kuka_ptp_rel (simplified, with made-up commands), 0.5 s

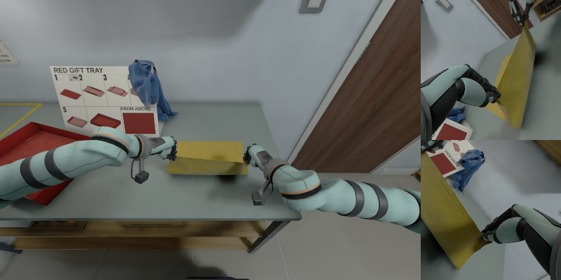R joints 51 61 -56 137 27 -79 96, 483 -116 899, 45 15 -88, 83 29 47, 0, tips 12 37 105, 18 41 105, 3 38 105. L joints 55 64 -45 127 68 -65 52, 487 119 906, 16 -12 -98, -74 64 -20, 0, tips 11 -39 102, 17 -36 103, 4 -36 104. Torso joints 196. Base. Head 0 36. Camera 177 0 1315, 68 0 -73, 0 -100 0

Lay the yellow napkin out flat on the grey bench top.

R: PTP_REL {A1 -11.21, A2 -1.53, A3 -5.03, A4 3.82, A5 -16.74, A6 -0.67, A7 3.12}
L: PTP_REL {A1 -7.94, A2 0.79, A3 -2.70, A4 5.49, A5 -6.19, A6 2.25, A7 -1.99}
